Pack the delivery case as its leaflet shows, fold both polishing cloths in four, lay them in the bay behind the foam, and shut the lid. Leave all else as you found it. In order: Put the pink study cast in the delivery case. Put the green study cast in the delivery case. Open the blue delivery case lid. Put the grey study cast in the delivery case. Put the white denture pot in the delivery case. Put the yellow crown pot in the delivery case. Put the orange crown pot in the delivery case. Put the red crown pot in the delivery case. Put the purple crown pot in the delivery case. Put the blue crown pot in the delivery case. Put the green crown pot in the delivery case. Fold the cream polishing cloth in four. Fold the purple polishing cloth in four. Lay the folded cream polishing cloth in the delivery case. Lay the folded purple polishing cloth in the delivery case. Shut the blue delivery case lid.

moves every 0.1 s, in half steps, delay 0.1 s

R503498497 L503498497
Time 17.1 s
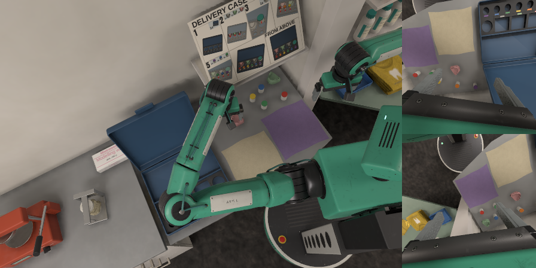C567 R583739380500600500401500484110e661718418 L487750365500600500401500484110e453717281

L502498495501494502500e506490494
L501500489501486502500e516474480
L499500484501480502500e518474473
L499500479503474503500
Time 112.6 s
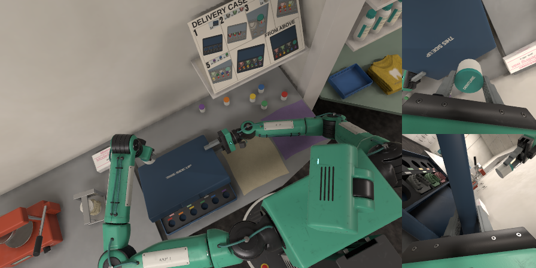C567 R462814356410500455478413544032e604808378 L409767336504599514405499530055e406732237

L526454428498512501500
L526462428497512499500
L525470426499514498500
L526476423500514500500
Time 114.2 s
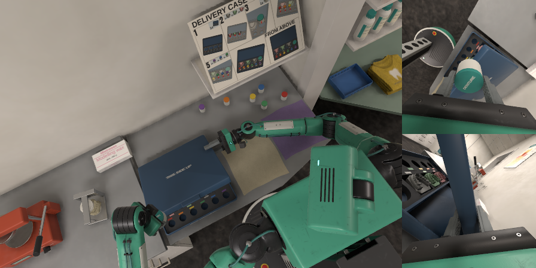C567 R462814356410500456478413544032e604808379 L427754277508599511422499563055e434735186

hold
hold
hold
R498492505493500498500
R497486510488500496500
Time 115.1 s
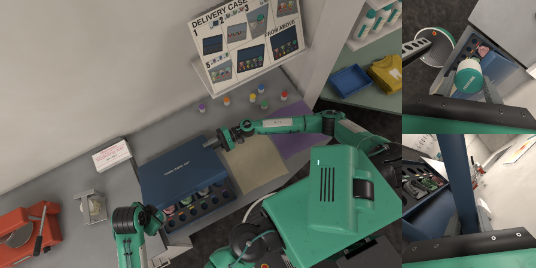C567 R461811358411500455473421554032e603805381 L427754277508599511422500562055e434735185

R493482517477500489500
R492482520477500489500
R492482520477500489500
R491482522475500488500
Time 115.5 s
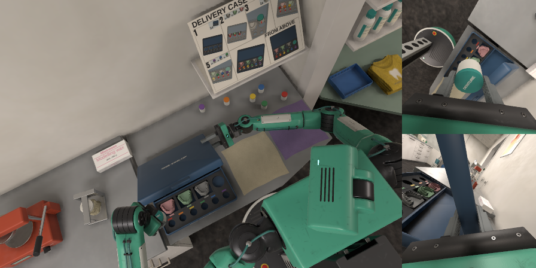C567 R459807362411500455466435568032e601801385 L427754277508599511422500562055e434735185

R491482524473502488500
R491484524472502486500
R490484525472500486500
R490486527472500486500
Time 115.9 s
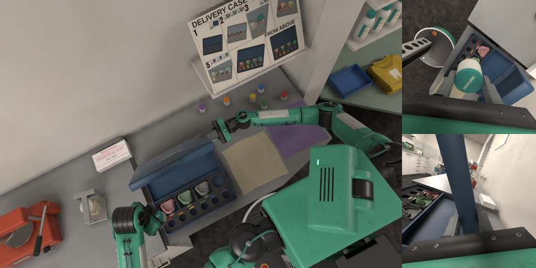C567 R456804368411500455460454579032e598797388 L426754277508599511422500562055e434735185

R490488527472500486500
R490490527472500486500e482476517
R490492527474502486500
R491494524475502488500
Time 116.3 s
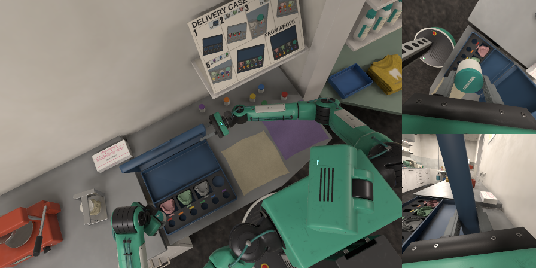C567 R454803373411500455457473586032e596793390 L426754277508599511422500562055e434735185

R491496524475500488500
R491498524475500488500
R493498523476500487500
R495500521477500489500
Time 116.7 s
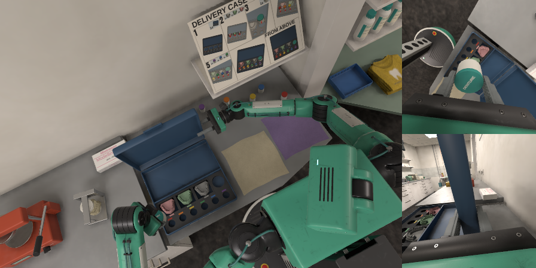C567 R451803378411500455455495589032e592790392 L426754277508599511422500562055e434735186

R495500521478502491500
R496502518480500490500
R497502516482500491500
R496502514485500493500
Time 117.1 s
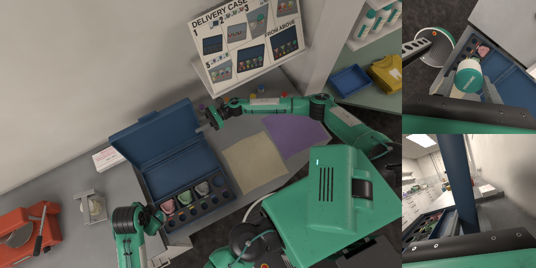C567 R448804383411500455456515588032e588788393 L426754277508599511422500562055e434735185

R498502513487500492500
R499502511489502493500
R502500506492502496500
R504498501497500499500
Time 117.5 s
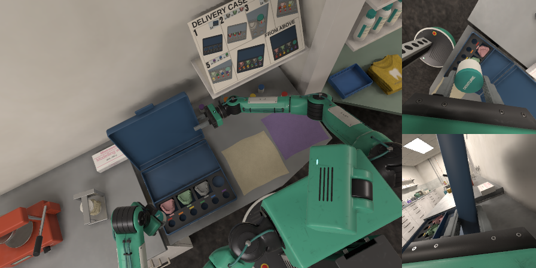C567 R447805385410500456457524587032e587787393 L426754277508599511422500562055e434735185

hold
hold
R506498498500500500520
hold
hold
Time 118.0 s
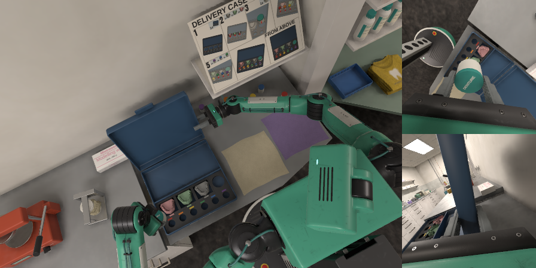C567 R447805385410500455457524587046e587786393 L426754277508599511422500562055e434735185

hold
R502498499
hold
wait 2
R515498506 L514514510500504500500
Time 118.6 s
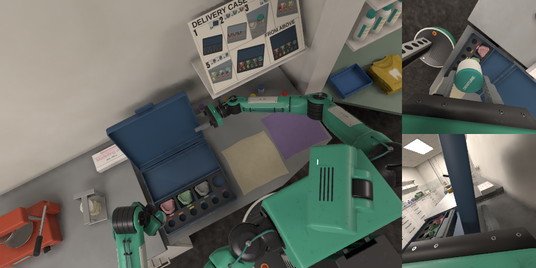C567 R447805386410500455457524587052e587786393 L426754277508599511422500562055e434735185

R529498511 L525530523500508500500
R540498518 L534544537500512500500
R548496522 L540552543500514500500
R550498521e541494515 L543556544500516500500
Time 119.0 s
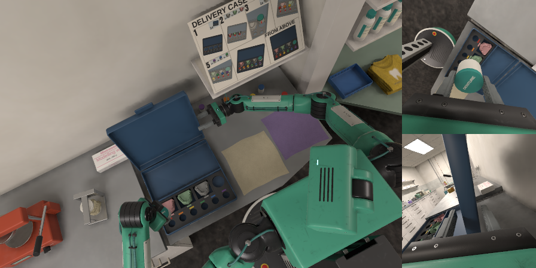C567 R454805389410500456457524587052e594787395 L432762283509599510426500568055e431734189

R547498520e538492512 L543558544501516502500
R538498517 L543556544501514502500
R527498512 L543556544500514500500
R516498503 L543556544502516499500
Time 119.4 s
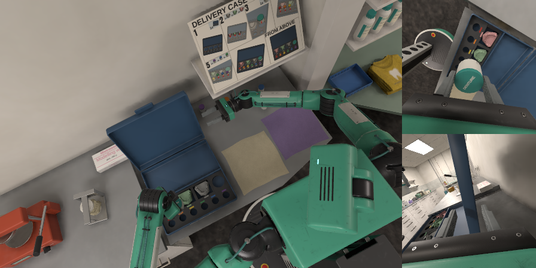C567 R463805393410500456457524587052e601785397 L441776293510599509435500576055e423732198

L542556543502514499500
L546556541500514500500
L546556541500514500500
L546556541500512500500
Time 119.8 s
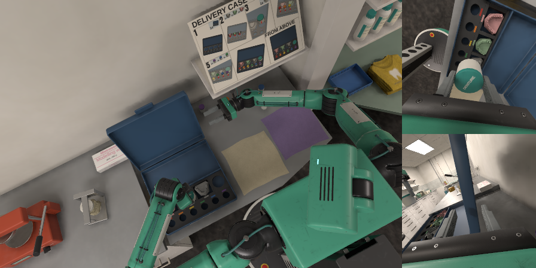C567 R464805393410500456457524587052e602785397 L449787302511599508443500582055e417732209

L546556541502510499500
L546556541503508501500
L546554541501506502500
L548556541500506500500e476526591
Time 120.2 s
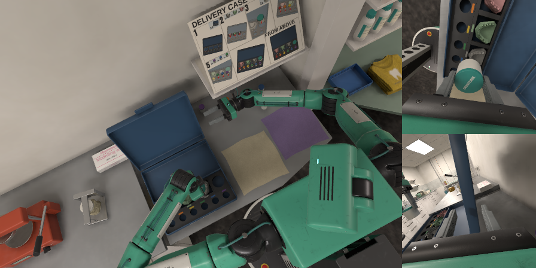C567 R464805393410500456457524587052e602785397 L459801311512599507450500587055e409736226

L548556541500506500500
L548554541502506499500
L545552539502504499500
L538540529500504500500
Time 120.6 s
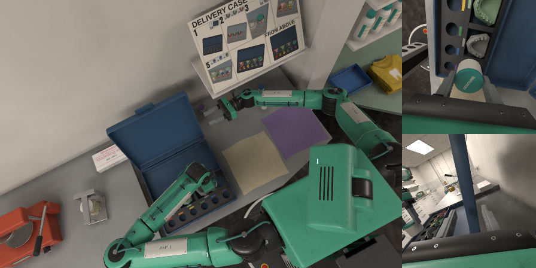C567 R464805393410500456457524587052e602786397 L470816322512599506454500589055e405745251

L526526521
L514512510
hold
hold
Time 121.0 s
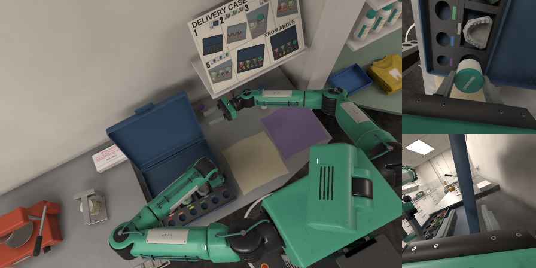C567 R464805393410500455457524587052e602786397 L474821326512599506456500590055e405748257

hold
hold
L504500501
L504504501
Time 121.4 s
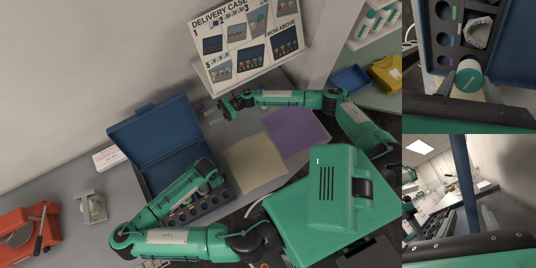C567 R464805393410500455457524587052e602786397 L474821326512599506455500590055e405748257

L502508499
L502510499
L502510499
L504508499
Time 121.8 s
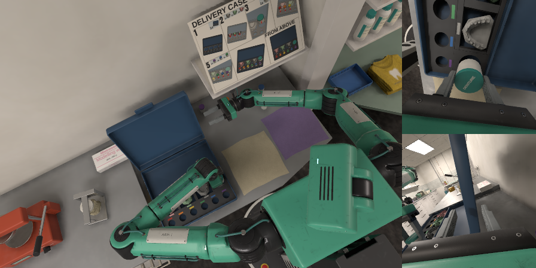C567 R464805393410500455457524587052e602786397 L474824326512599506455500590055e405749257

L504508499
L504510499
L502510499
L502508499
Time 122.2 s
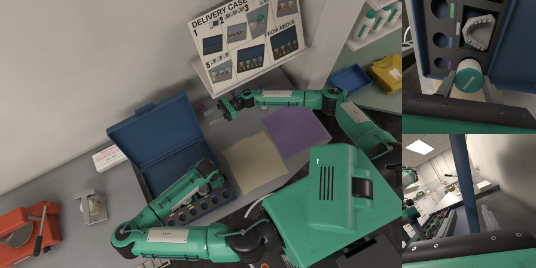C567 R464805393410500455457524587052e602786397 L475826326513599506456500590055e405750258

L502508499
L502508499
L502508499
L502508499
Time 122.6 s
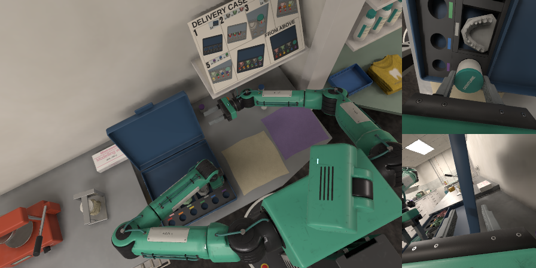C567 R464805393410500455457524587052e602786397 L474828326512599506455500590055e406751258

L502508499
L504508499
L504508499
L502508499
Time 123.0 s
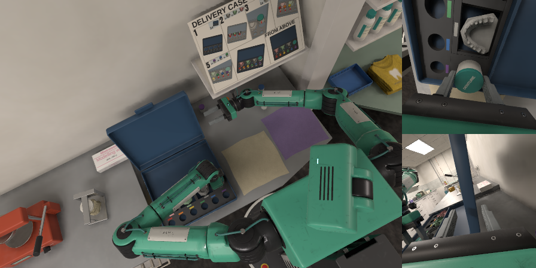C567 R464805393410500455457524587052e602786397 L475831326512599506456500590055e406752258

L502508499
L504506499
L502498499
hold
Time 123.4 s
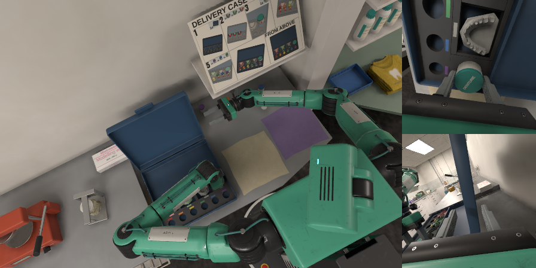C567 R464805393410500455457524587052e602786397 L474832326512599506456500590055e406753258

hold
hold
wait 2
L503498497500500500514
L503498497500500500506
